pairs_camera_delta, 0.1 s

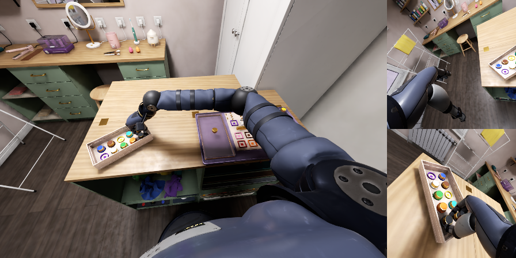R -248 22 618, -1 62 78, -99 -11 8, 11, tips 15 29 125, 16 65 125, 7 45 66, -10 42 58, -21 41 53. L -514 82 220, 0 62 78, 60 63 -49, 96, tips 15 12 123, 21 -106 124, 4 -106 125, -13 -107 122, -28 -104 102. Camera 533, 0 -62 -78

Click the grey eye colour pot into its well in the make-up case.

R: position x=+0 y=+3 z=+3 grip=-11 thumb thumb_x=+1 thumb_y=+7 thumb_z=-2 index index_x=+1 index_y=-6 index_z=-2 middle middle_x=+0 middle_y=+0 middle_z=+0 ring ring_x=+0 ring_y=+0 ring_z=-1 little little_x=+0 little_y=+0 little_z=+0 | L: position x=+0 y=+0 z=+0
